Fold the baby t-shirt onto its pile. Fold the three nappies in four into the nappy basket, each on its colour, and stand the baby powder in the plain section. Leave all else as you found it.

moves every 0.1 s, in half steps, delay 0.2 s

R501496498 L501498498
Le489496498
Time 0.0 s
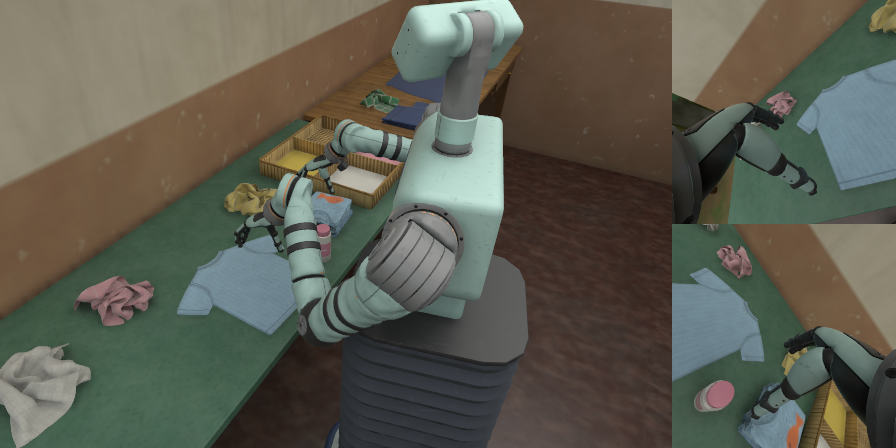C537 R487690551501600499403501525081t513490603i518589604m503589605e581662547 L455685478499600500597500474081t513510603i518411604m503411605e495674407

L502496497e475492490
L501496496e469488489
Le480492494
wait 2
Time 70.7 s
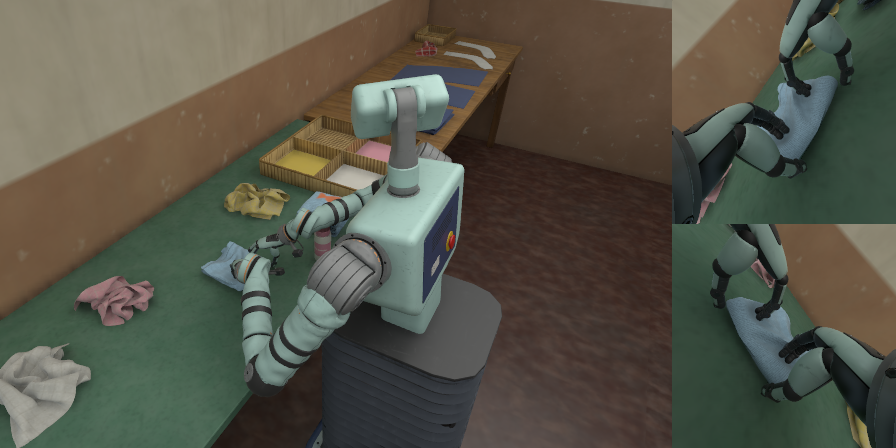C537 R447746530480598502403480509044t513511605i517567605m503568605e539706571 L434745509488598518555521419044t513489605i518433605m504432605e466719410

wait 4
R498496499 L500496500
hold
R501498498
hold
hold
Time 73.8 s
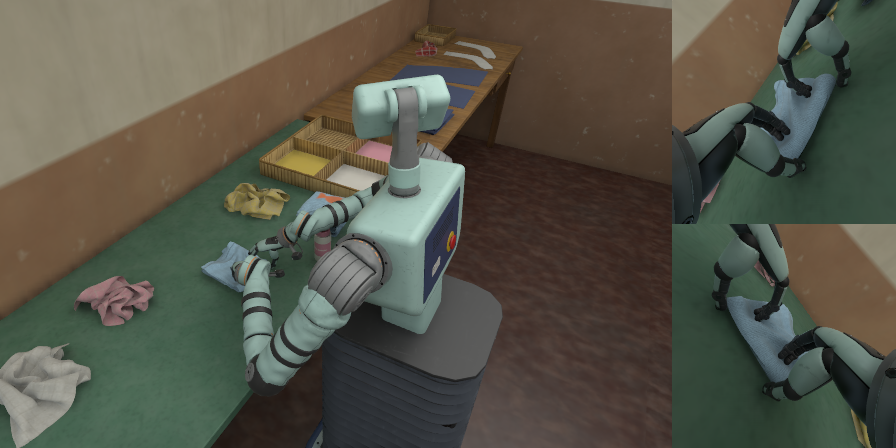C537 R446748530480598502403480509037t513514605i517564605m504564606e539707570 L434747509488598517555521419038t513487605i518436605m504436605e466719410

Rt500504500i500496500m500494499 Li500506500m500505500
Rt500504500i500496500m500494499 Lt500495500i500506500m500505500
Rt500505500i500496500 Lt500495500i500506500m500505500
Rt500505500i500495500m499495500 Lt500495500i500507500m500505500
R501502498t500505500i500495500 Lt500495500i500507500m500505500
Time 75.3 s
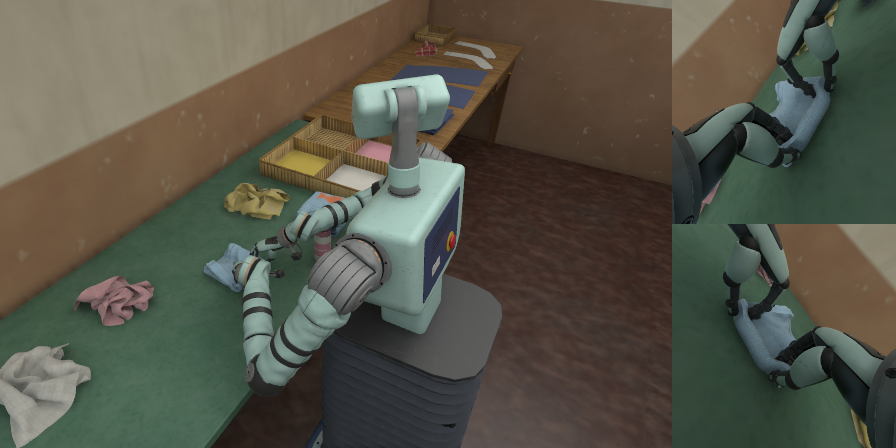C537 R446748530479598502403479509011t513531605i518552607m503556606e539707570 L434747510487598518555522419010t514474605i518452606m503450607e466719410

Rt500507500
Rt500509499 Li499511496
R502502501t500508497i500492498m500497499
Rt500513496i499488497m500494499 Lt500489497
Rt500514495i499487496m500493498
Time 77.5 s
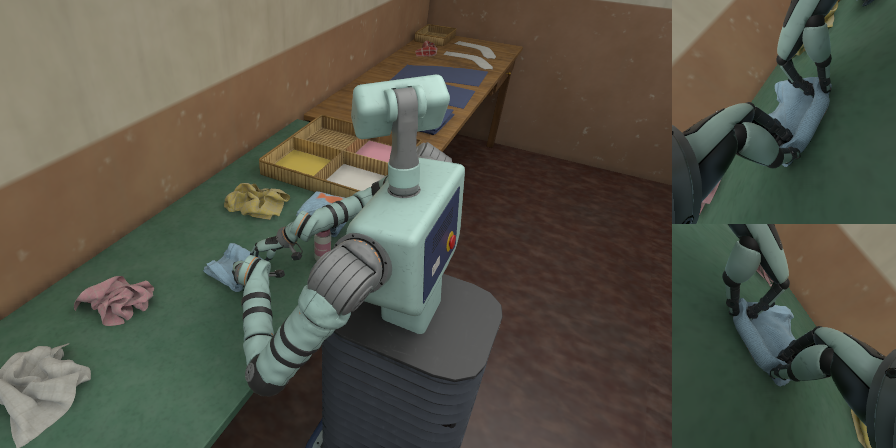C537 R446748530479598502403479509005t513535606i518551606m503554605e539707570 L434747510487598518555522419006t514472605i519455606m503453605e466719410

R497474505499500494500t503534483i498476489m501489496 L497476501495502497500t503471486i497522489
R495472504499500494500 L497472501495502497500t503470485i497522488m500510495
R496472502499500494500m500490496 L496472502497500498500
R496472502501500496500 L494472501497500498500
R495474504501500496500i498476489 L497474501495500497500
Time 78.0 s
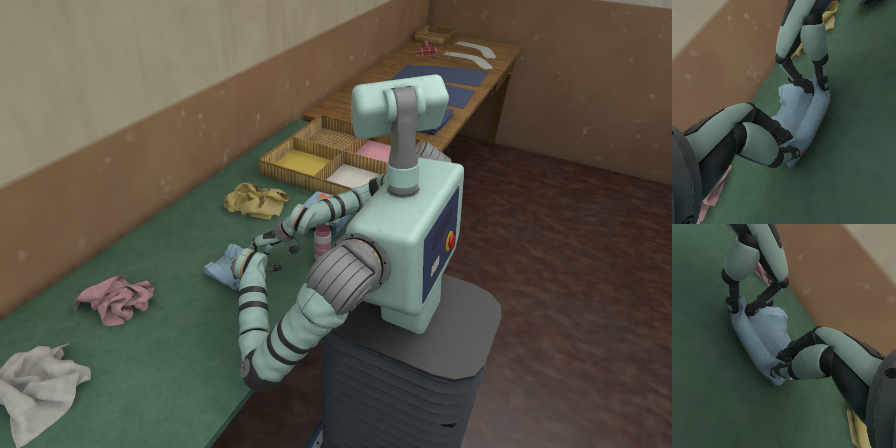C537 R445743531483599501402483509002t514536605i518550606m504552605e537705571 L433743510490598515555518418003t514471604i518456606m504455605e463718412

R495478504 L499480502
R496484502499500497500 L499486502498500499500
L500490500
hold
R503496499
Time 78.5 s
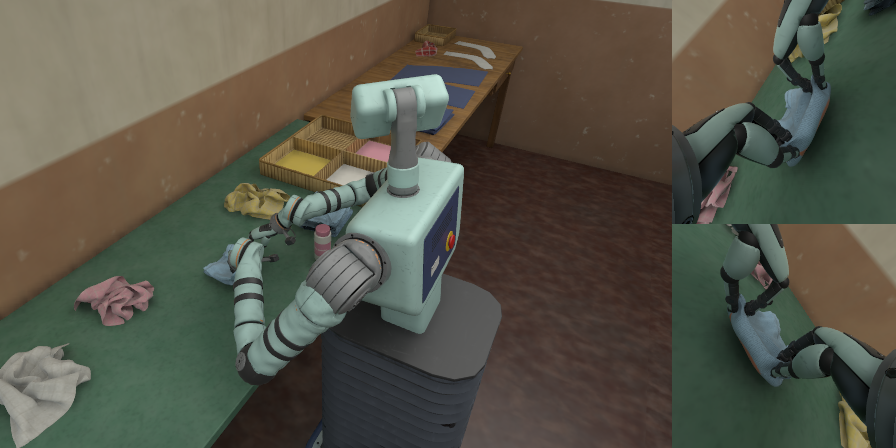C537 R444738532487599501401487509002t513537605i518550607m503552605e533702573 L432738511492599512555514418003t514471604i518455606m503455604e461716415

hold
hold
hold
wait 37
R496488502 L494488501497500501500
R488478507499500497500 L488476507496500499500
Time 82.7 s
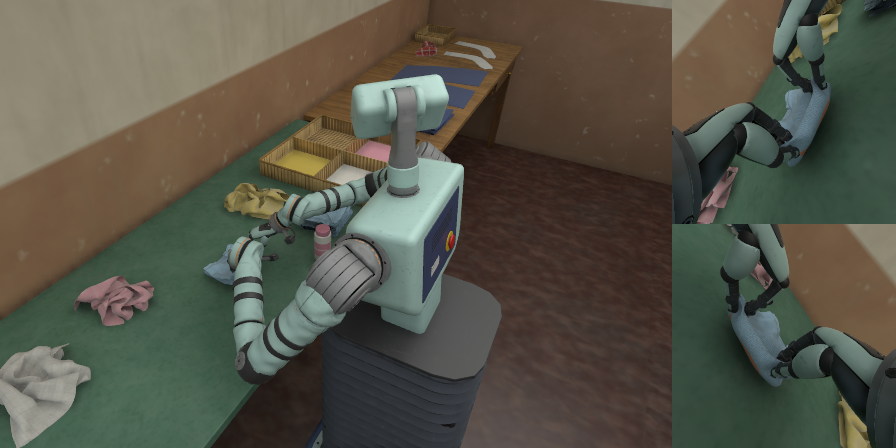C537 R444737532487599501401487509002t513537605i518550607m503552605e533702573 L432737511492599512555514418003t514470604i518455606m503455604e461716415

R483470510499502494500 L485466511497500498500
R482462512499502494500 L483460515497498498500
R482454512499500494500 L483454515495498497500
R484452509500500493500 L484450513495500497500
R488452507500500493500e472466510 L487452508495500497500
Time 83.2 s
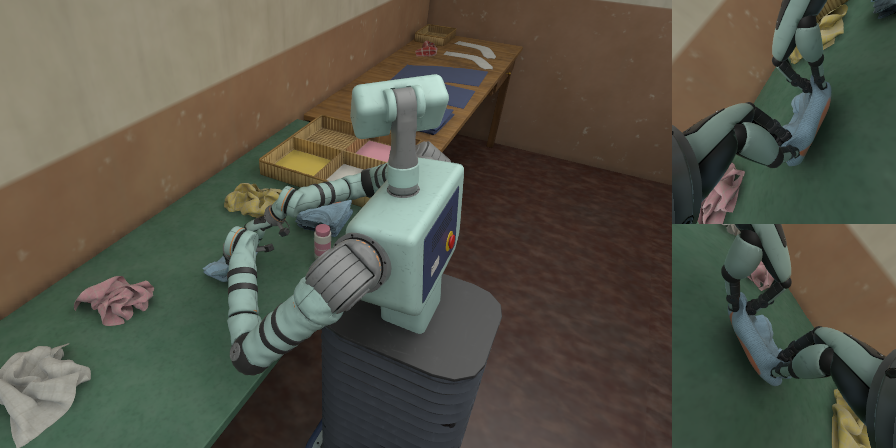C537 R440732534490600500401490510002t513537605i518550607m503552605e529698574 L428731513494599509556511418003t514470604i518455606m503455604e457713420

R491452503499500494500e474466509 L488452504494500498500
R492448502501502496500 L491448503496502499500
R493444500501502496500 L492444502497502498500
R497442498499502494500 L493442500495502497500
R499444497499504494500 L493444500495502497500
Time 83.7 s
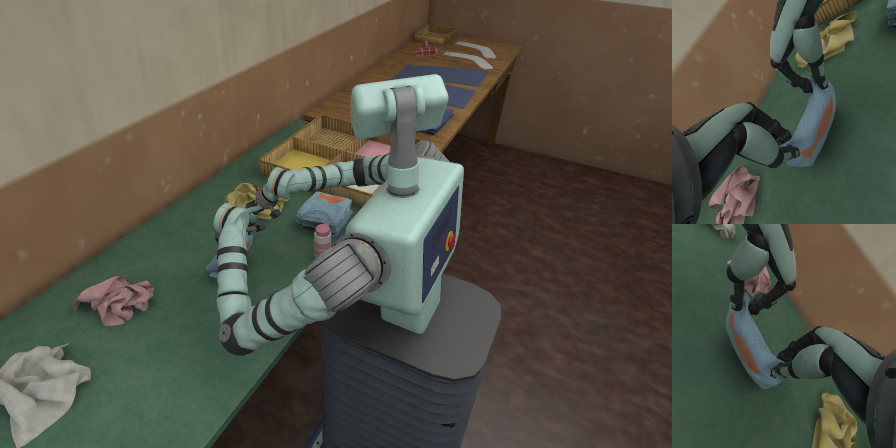C537 R437719536496600500401496510002t513536605i518550607m503552605e522689576 L424719515496600504555505417003t514470604i518455606m503455604e450706427

R499452497501504496500 L494452501497504498500
R498464496501504496500 L497464501497506498500
R499476494499510497500 L498476496498510499500
R501486491500516500500i498476489 L500484493500514500500
R503490488500518500500 L502488489500516500500
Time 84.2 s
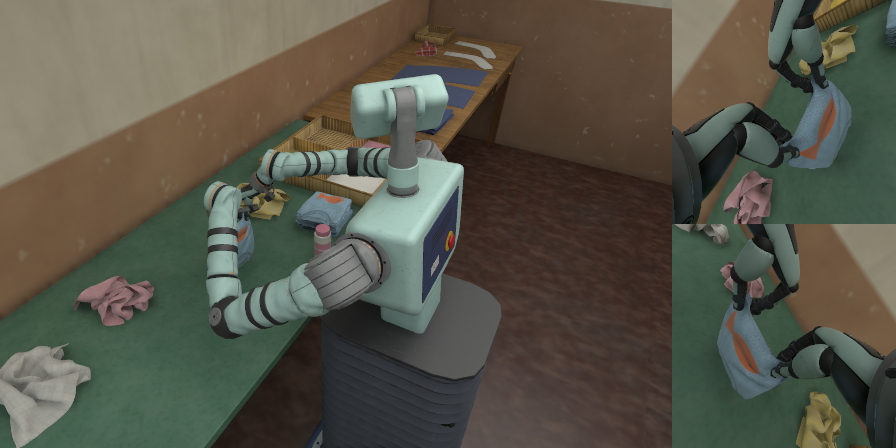C537 R436706536500600500401500514002t513536605i518550607m503552605e516681577 L422706516499600500553501415003t514471604i518455606m503455604e445699432

R507490483500518500500 L502490487500518500500
R507490478500516500500 L501490484500518500500
R508492474500516500500 L504490481500518500500
R510492471500518500500 L505490479500518500500
R513490467501518498500 L504490476500518500500
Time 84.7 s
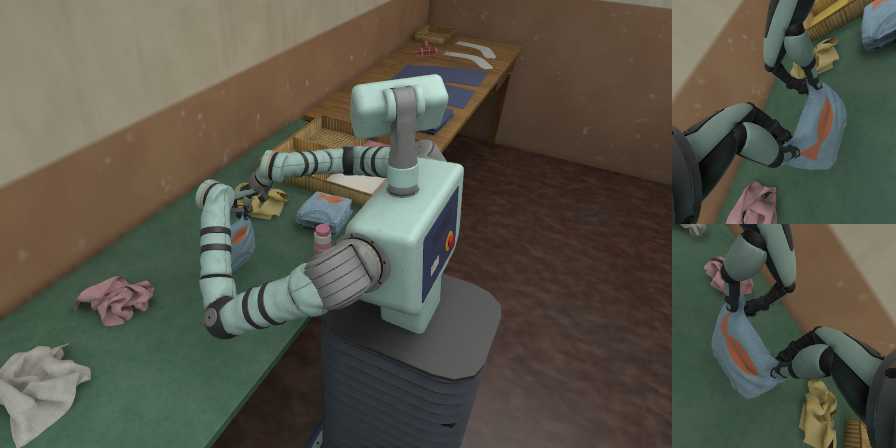C537 R436704532500600499404500529002t513536605i519549607m503552605e512680574 L422703513499600500539500408002t514471604i518455606m503456604e443697429

R513490463501518498500 L505490472500518500500
R514492459500518500500 L507492468500518500500
R515492457500516500500 L508494467498516499500
R519492455500516500500 L509496465498516499500
R519492450500518500500 L508494464500518500500i498524488
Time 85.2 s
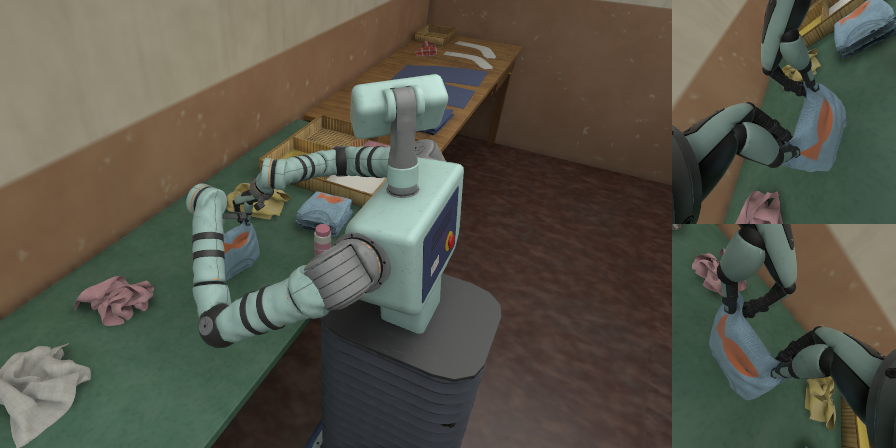C537 R439703523500600499411501545002t513536605i519549606m503552605e505677569 L423701506499600501522501403002t515471604i518455606m503456604e442697423

R521494444500518500500 L507494461500518500500
R523494441500518500500e460444470 L508494460500518500500
R525492439500518500500e455416467 L510496456498518499500
R525492435499516497500e456404455 L511496452498518499500
R527494432499518497500e459402440 L509494451500516500500
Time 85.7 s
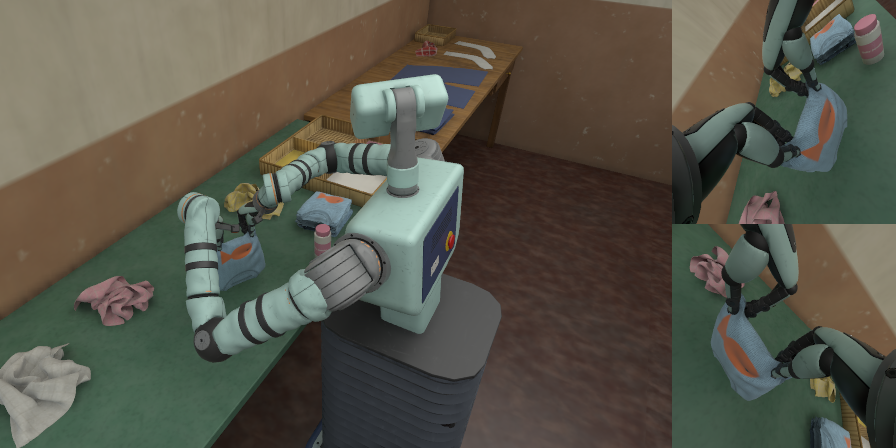C537 R444702509500600499419500559002t512536605i519549606m503552605e496668561 L425701496499600501506501400002t515471604i518455606m503457604e441697414

R531492427498518499500e464376422 L513494449500516500500
R531492429498516499500e479332396 L515496450498518499500
R524492446500514500500e496350396 L514496459498514499500e502494479
R518492464498510499500e508406421 L510496471498510499500
R511496483e507458458 L506498487
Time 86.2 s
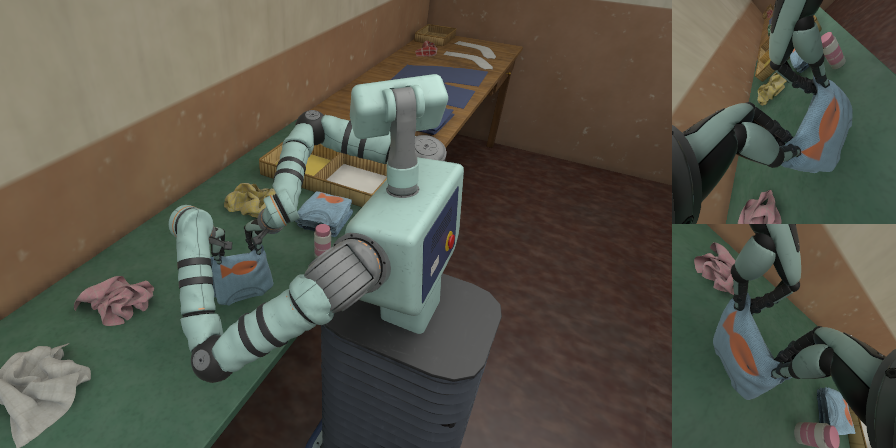C537 R452701490500600500430500571002t512536605i519549606m503552605e486633541 L428700483499600501490501401002t516470604i518455606m503457604e443697402

Re502490489
hold
R502496501500500500500
hold
hold
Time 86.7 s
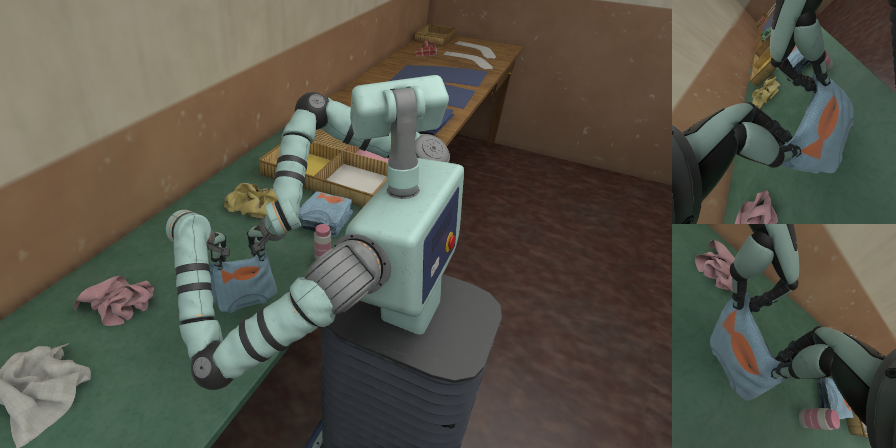C537 R454701485500600499433501575002t512536605i519549606m503552605e487621530 L430700479500600500485500401002t516470604i518455606m503457604e443697399

hold
R504496501 L503494502e499492494
R505486503e502490501 L505484503e490458476
R504470501e507476500 L503470502502500501500e484422463
R506456499e510464500 L503456499e487404462
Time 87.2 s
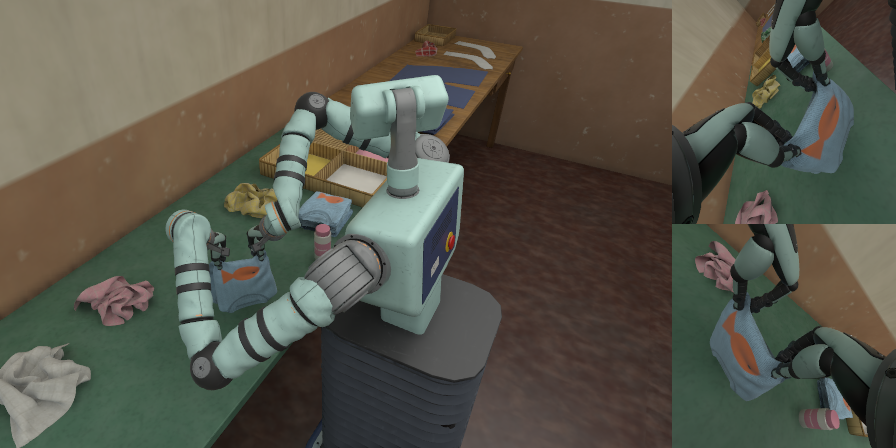C537 R454701485500600499433501575002t512536605i519549606m503552605e487620530 L430700479500600500485500401002t516470604i518455606m503457604e443696399

R506448499e513456499 L504444498e489398470
R504450501e512458501 L503446499e494410481
R503454502e509462501 L502454501500500500500e499424487
R501456503e507464500 L501458503e502432489
R501456503e507462500 L502458501e501434491
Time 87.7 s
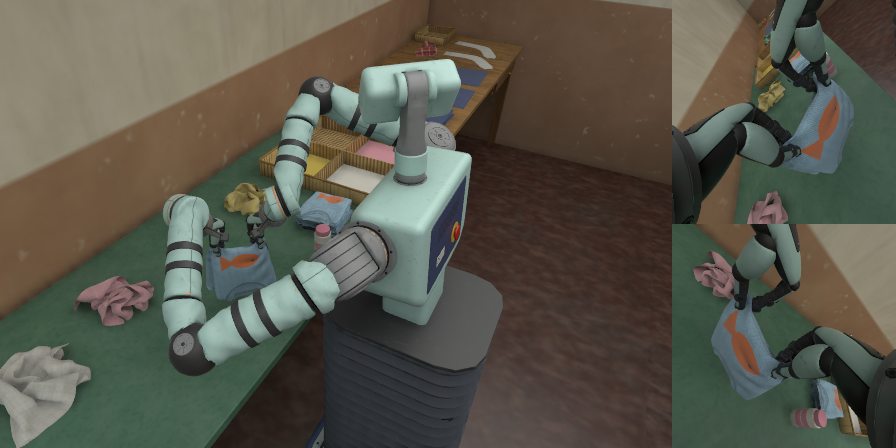C537 R454689485500600500433500575002t512536605i519549606m503552605e490610529 L430688479499600501485501401002t516470604i518455606m503457604e440672390

R502458501e506464499 L502458501e500438493
R504460501e506466499 L503458499e502442494
R504462501e506466499 L503460499e503442495
R503460502e504464501 L502460501e501438496
R503464502e503468499 L502464501e501440496
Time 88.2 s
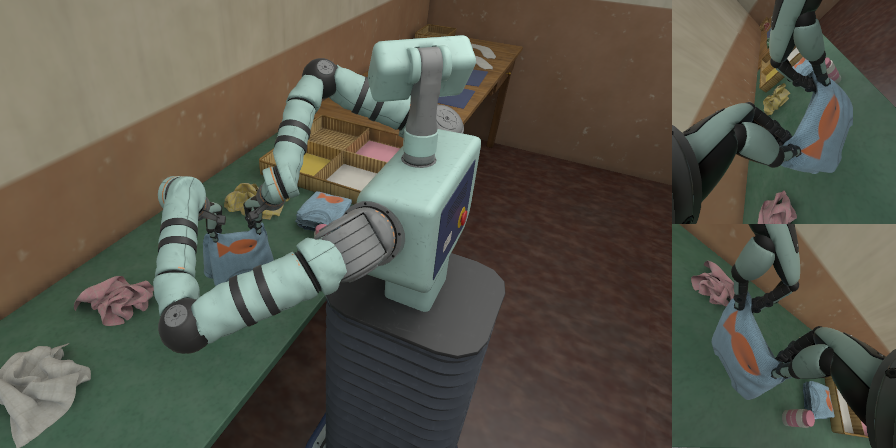C537 R454678485500600499433501575002t512536605i519549606m503552605e492599529 L430677479499600501485500401002t516470604i518455606m503457604e440653388

R503474502e500476500 L502474501e502450497
Le501468498
hold
hold
R502496501
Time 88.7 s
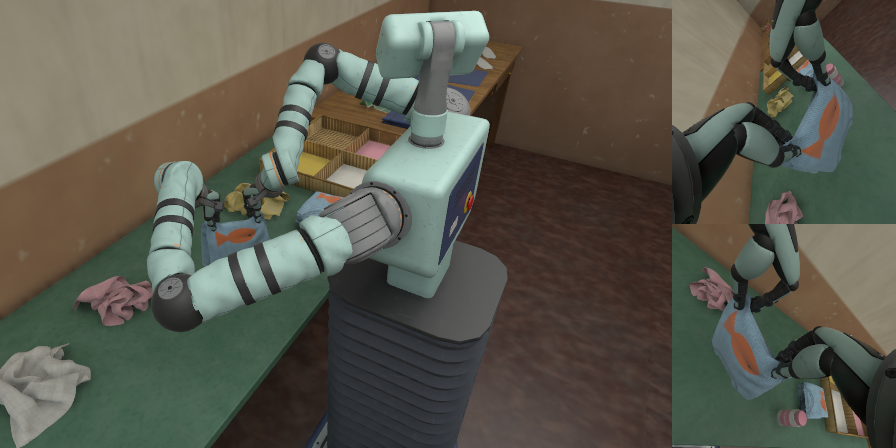C537 R454671485500600499433501575002t512536605i519549606m503552605e493591528 L430670479499600501485501401002t516470604i518455606m503457604e440639386

hold
hold
hold
hold
hold
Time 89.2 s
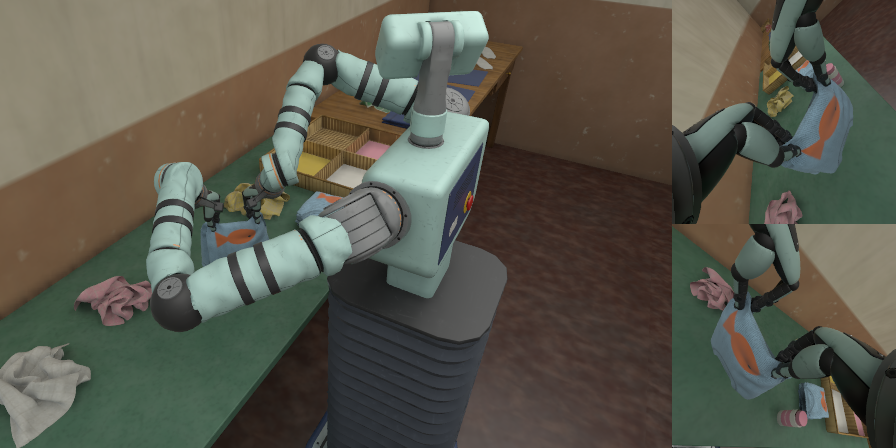C537 R454671485500600499433501575002t512536605i519549606m503552605e493591528 L430670479499600501485501401002t516470604i518455606m503457604e440639386

hold
hold
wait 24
B500499499
B501497491
B504492479
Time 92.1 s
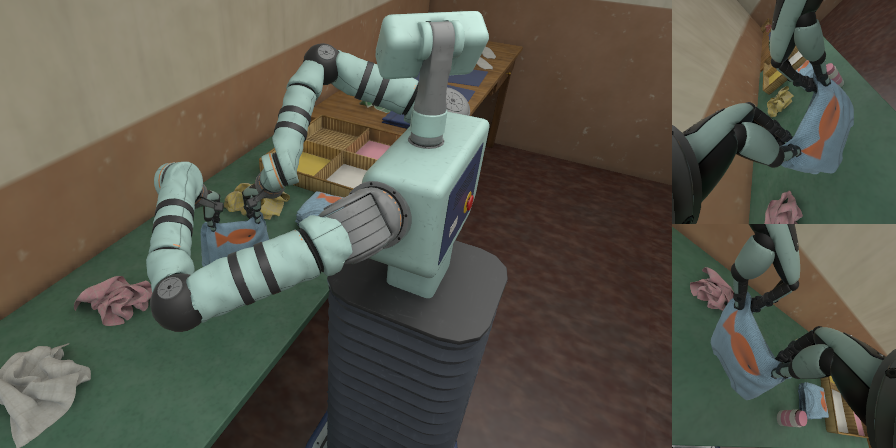C537 R454671485500600499433501575002t512536605i519549606m503552605e493591528 L430670479499600501485501401002t516470604i518455606m503457604e440639386

B507487467
B508483455
B510479445
B512475437
B512473430
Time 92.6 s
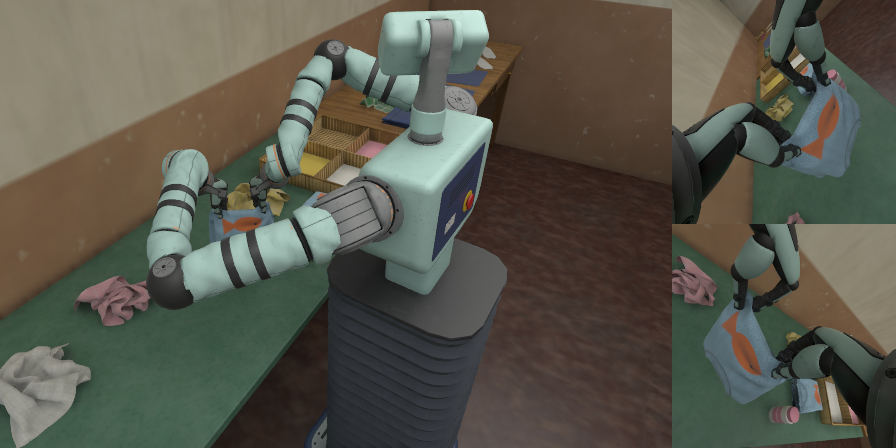C537 R457671499500600500441500581002t512536605i519549606m503552605e500591540 L432670495499600501476501403002t517470604i518455606m503457604e434639403

B512471426
B513471425
B513471426
B513472430
B512475435
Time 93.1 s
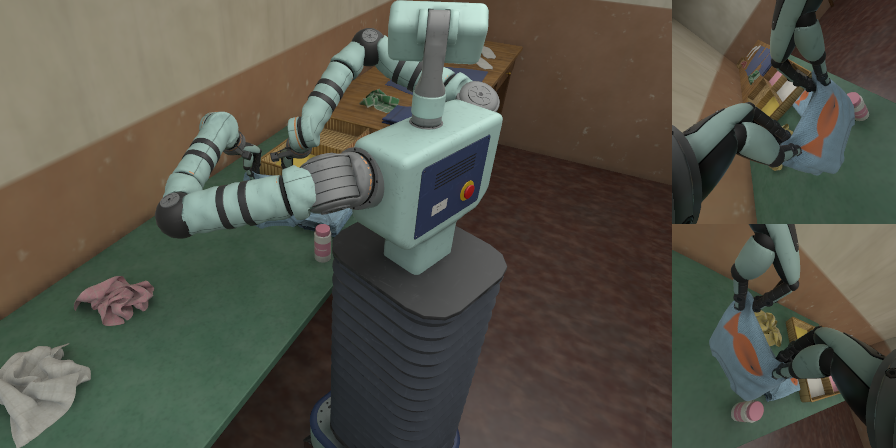C537 R472671537500600499464501593002t511536605i519549606m504552605e524591564 L447670540500600501451501413001t517470604i518455606m503458604e424639449

B510478443
L502496494500500500500 B509481453
Lt499471486 B507486464
B504491476
B502496489
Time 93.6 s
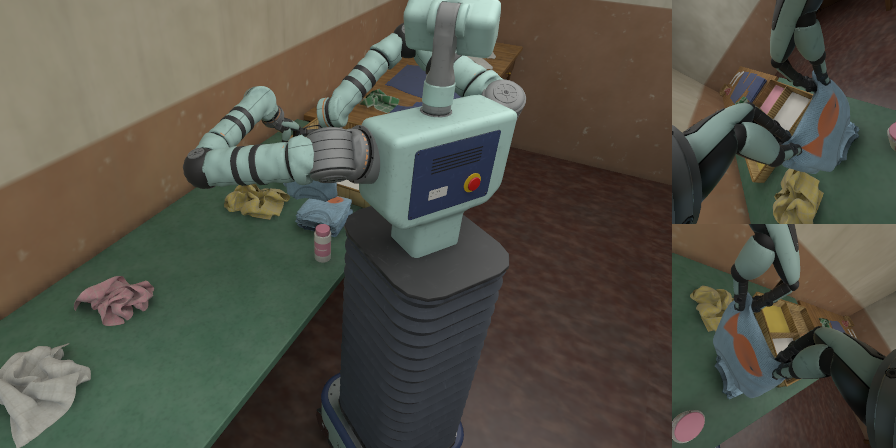C537 R494671566500600499487501599001t510536605i519548606m504552605e550591580 L470670575500600501432500426001t518470604i517455606m503458603e427639491

hold
hold
hold
B500500500
hold
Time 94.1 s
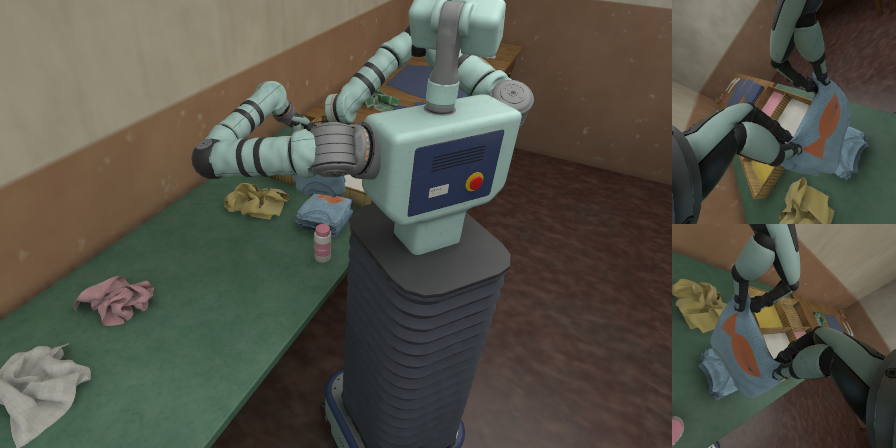C537 R498671571500600499491501600001t510536605i519548606m504553605e555591582 L475670580500600501429500430000t519470604i517455606m503458603e428639499

hold
hold
hold
hold
hold
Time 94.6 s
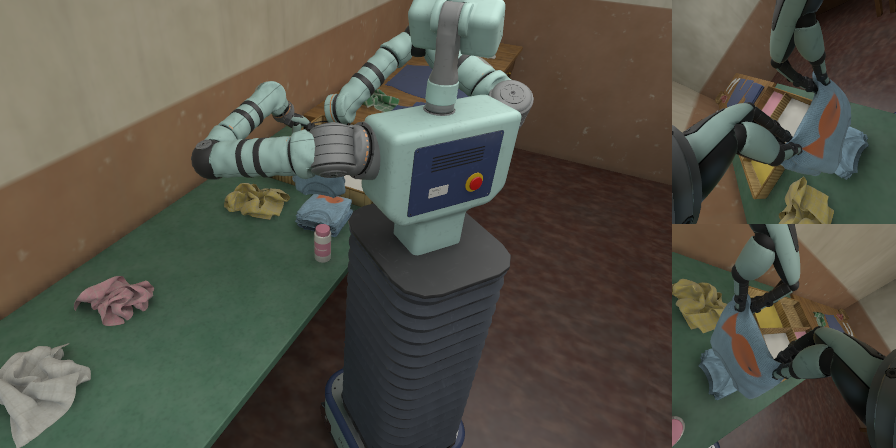C537 R498671571500600499491501600001t510536605i519548606m504553605e556591582 L475670580500600501429500430000t519470604i517455606m503458603e428639500

hold
hold
hold
hold
hold
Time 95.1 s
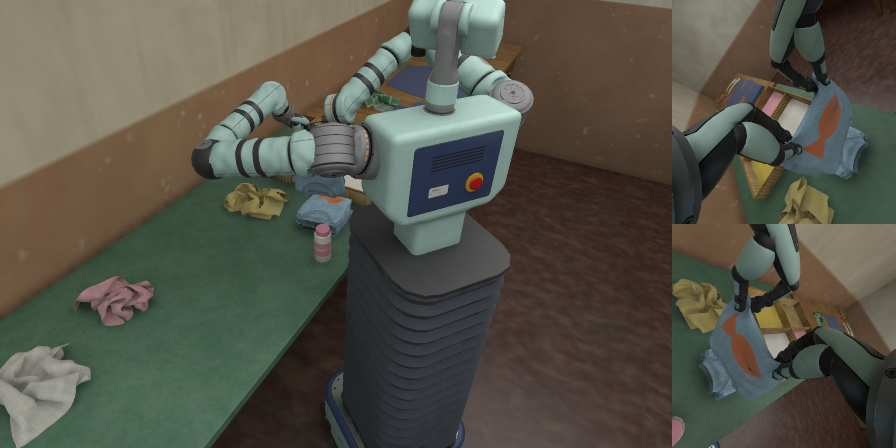C537 R498671571500600499491501600001t510536605i519548606m504553605e556591582 L475670580500600501429500430000t519470604i517455606m503458603e428639500

hold
hold
hold
hold
hold
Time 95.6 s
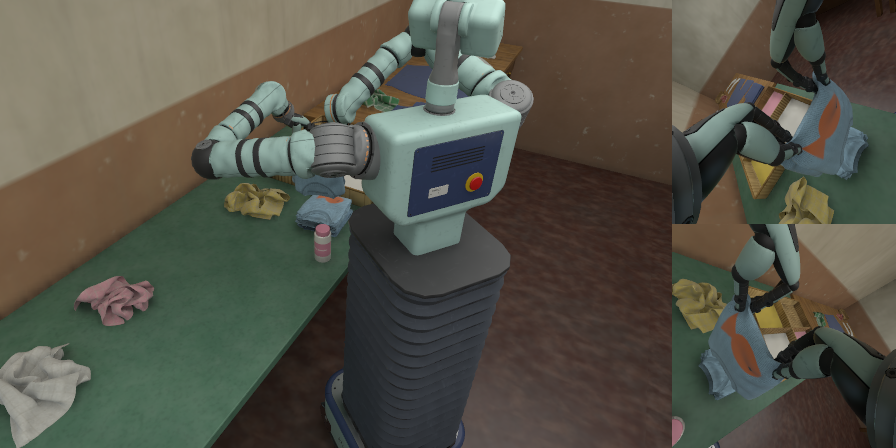C537 R498671571500600499491501600001t510536605i519548606m504553605e556591582 L475670580500600501429500430000t519470604i517455606m503458603e428639500

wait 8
B496496500
B490490500
B488489500
B493494500
hold
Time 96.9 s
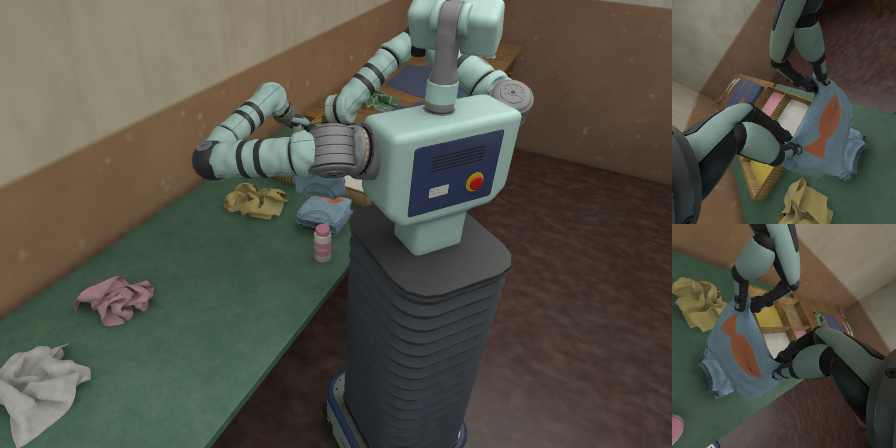C537 R500671571500600499491501600001t510536605i519548606m504553605e558591581 L477671580500600501429501430000t519470604i517455606m503458603e431639499

hold
hold
hold
hold
hold
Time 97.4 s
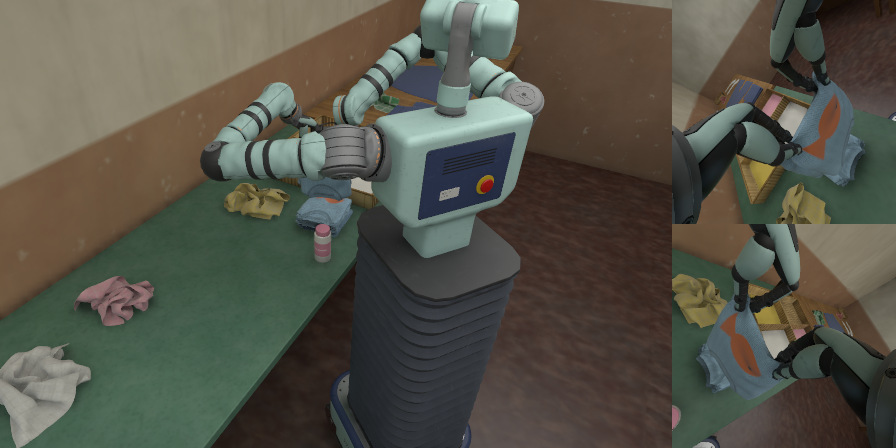C537 R503671569500600499491501600001t510536605i519548606m504553605e560592580 L480671578500600501429500429000t519470604i517455606m503458603e433639498

hold
hold
hold
hold
hold
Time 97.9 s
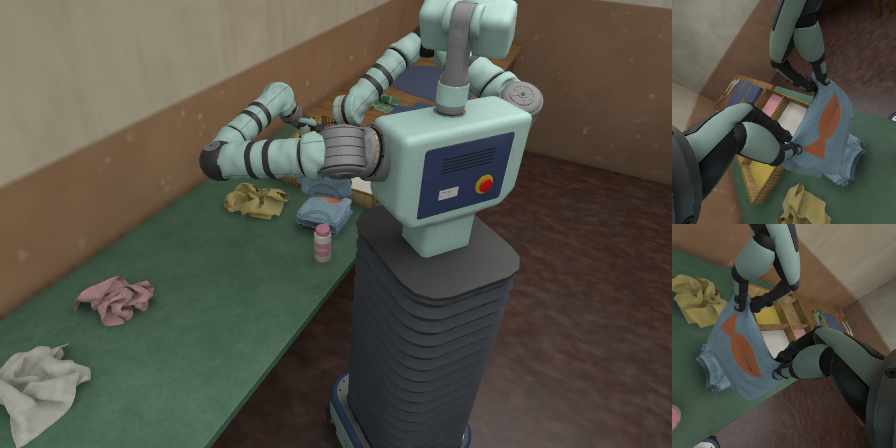C537 R504671569500600500491500600001t510536605i519548606m504553605e561591580 L481670578500600501429500430000t519470604i517455606m503458603e433639498

hold
hold
hold
L504496498
hold
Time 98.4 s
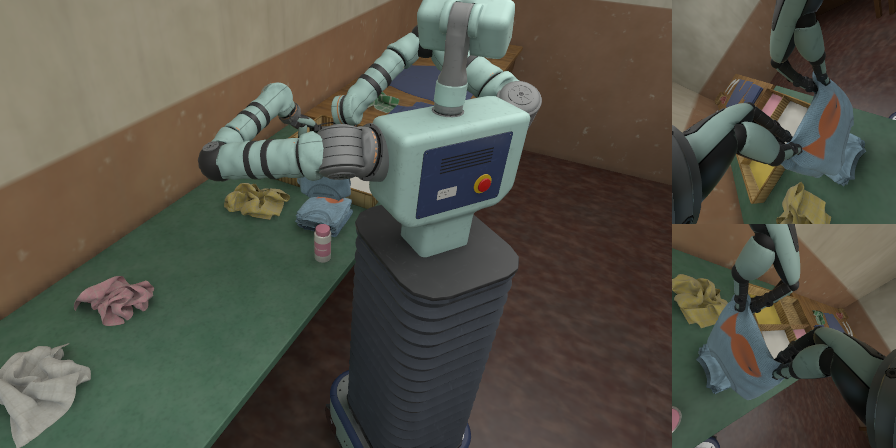C537 R503671569500600499491501600001t510536605i519548606m504553605e561591580 L480670578500600501429500430000t519470604i517455606m503458603e433639498

hold
hold
hold
hold
hold
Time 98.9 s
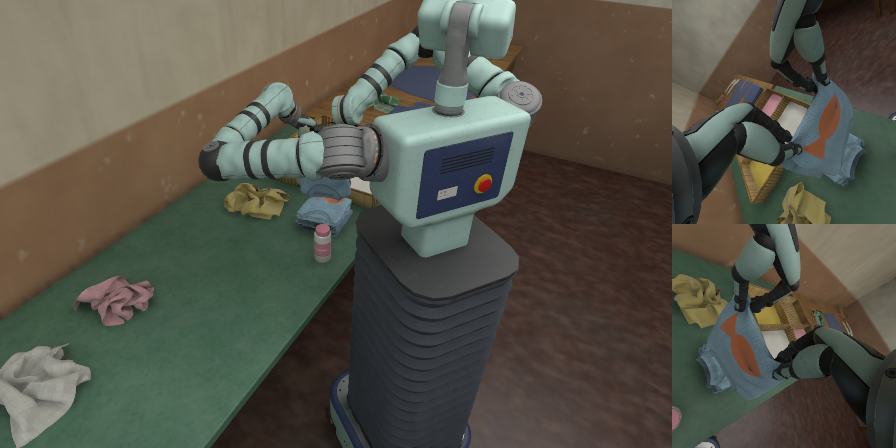C537 R503671569500600499491501600001t510536605i519548606m504553605e560591580 L480670578500600501429500430000t519469604i517455606m503458603e433639498

hold
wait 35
R497502493 L496502495
R491510489 L490510490
R485516487 L485516487
R481520485 L482520483
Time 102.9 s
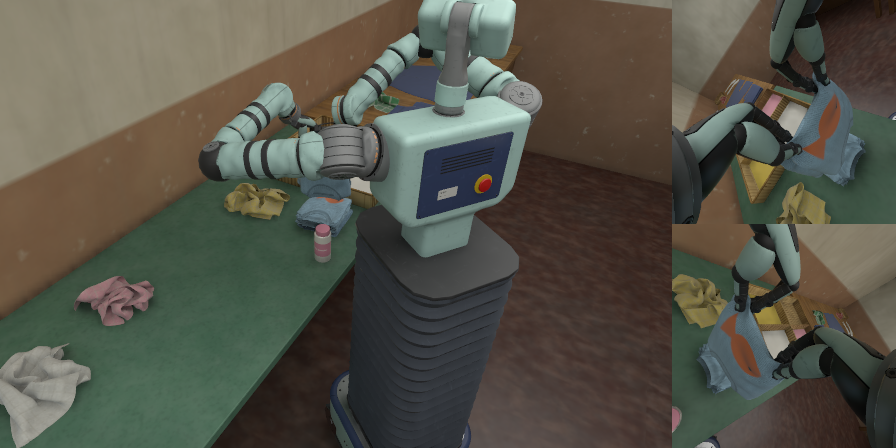C537 R503671569500600499491501600001t510536605i519548606m504553605e560592580 L480671578500600501429500430000t519469604i517455606m503458603e433639497

R480522484 L481522482
R481524485 L480526484
R483524486 L483526486
R485524487 L486526488
R489528488 L488526489
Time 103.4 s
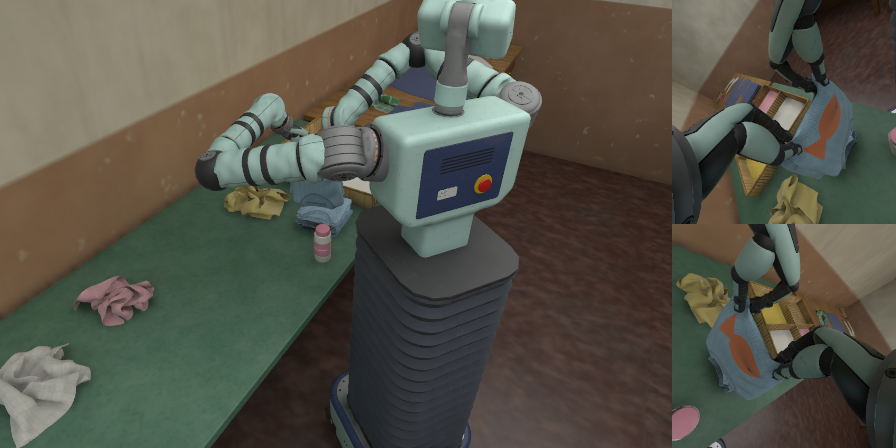C537 R497678565500600499492501600001t510536605i519548606m504553605e554597576 L474677574500600501429501430000t519469604i517455606m503458603e432642491

R494528491 L490528490
R495526494 L495528494
R497528493e495542504 L499530494e504510498
R499532494e499556512 L500532493e507522493
R502536494e500562510 L502534494
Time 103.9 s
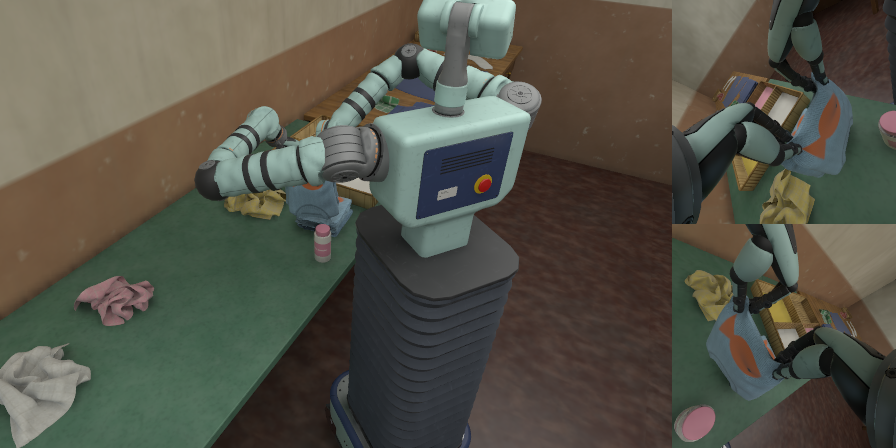C537 R493686562500600499491501600001t510536605i519548606m504553605e550604573 L470686571500600501429501430000t519469604i517455606m503458603e433645486

R503538495e503560507 L502536497500500500500
R502538497e505558506 L502536497
R502530497e505548503 L501530498
R505528496e505542503 L503526499
R508514506e510528510 L507512507
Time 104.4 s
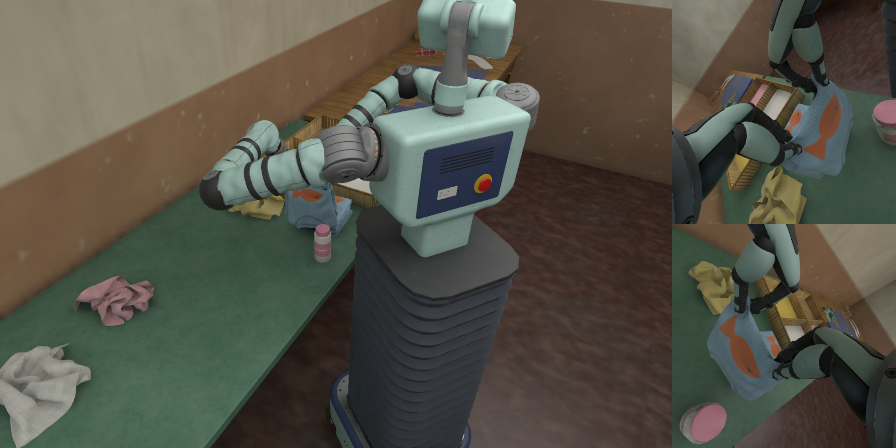C537 R492696562500600499491501600001t510536605i519548606m504553605e550619575 L470696571500600501429501430000t519469604i517455606m503458603e435651485

R510506517e516522516 L510506517
R516502530e525522524 L514502529
R520502538e530518528 L517500538
R521502541 L517500538
R517502538 L517502536
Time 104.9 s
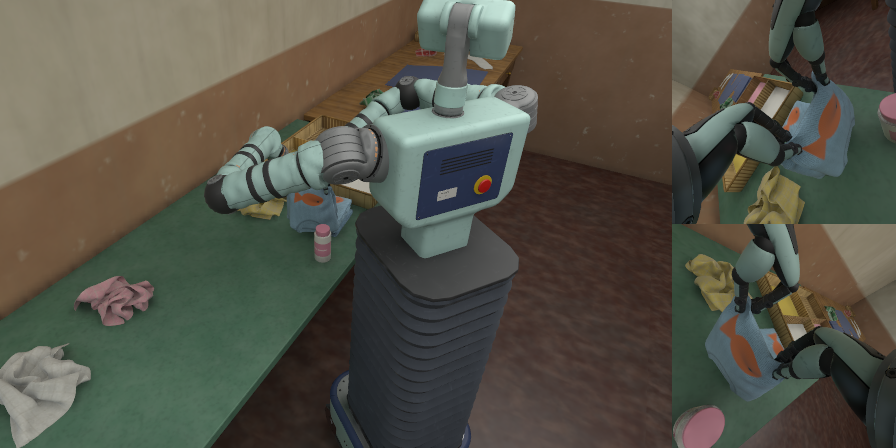C537 R494701565500600499491501600001t510536605i519548606m504553605e554628579 L471701574500600500429501430000t519469604i517455606m503458603e437655489

R515506535498500499500 L516506533499500502500
R514506529 L515506532
R514506529497500501500 L516506530501500503500
R514508529 L516510530499500504500
R514512529 L515510532
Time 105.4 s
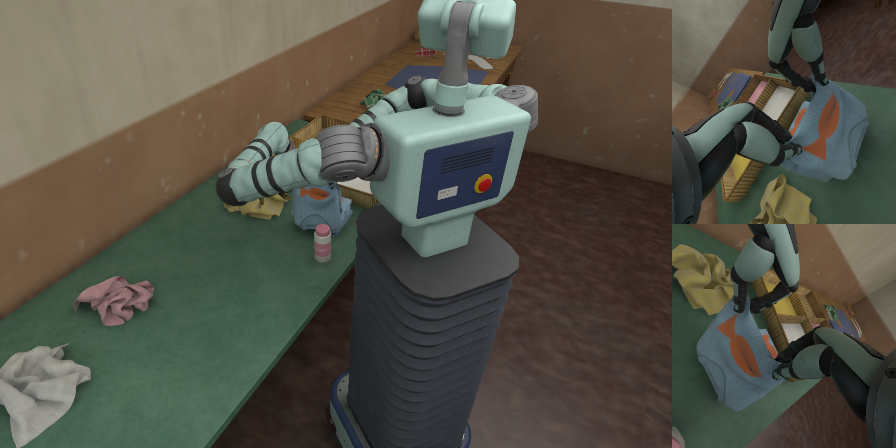C537 R498703575500600498491502600001t510536605i519548606m504553605e560629585 L475703585500600499429500430000t519469604i517455606m503458603e441657499

R514514529497500501500 L515510527499500502500
R511510522 L513508521499500502500
R510506514 L507506515
L505500506
R504498501
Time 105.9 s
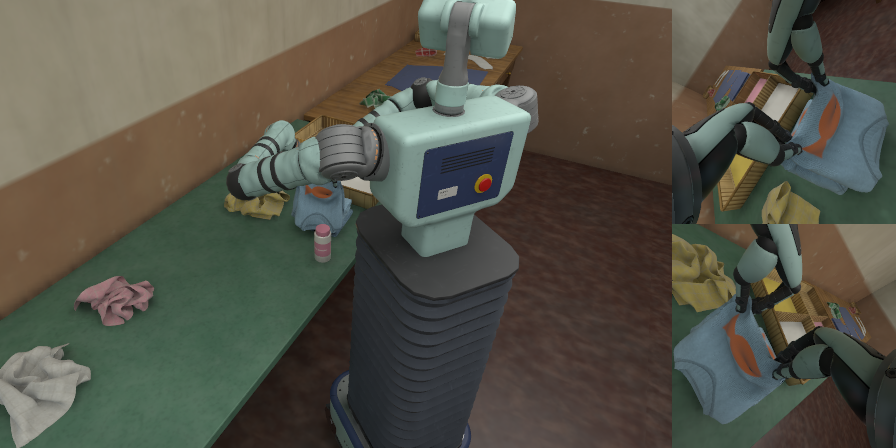C537 R501707583500600496491504600001t510536605i519548606m504553605e565632588 L478707592498600498429497430000t519469604i517455606m503458603e445659507

hold
hold
hold
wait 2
R506496499 L503496499
hold
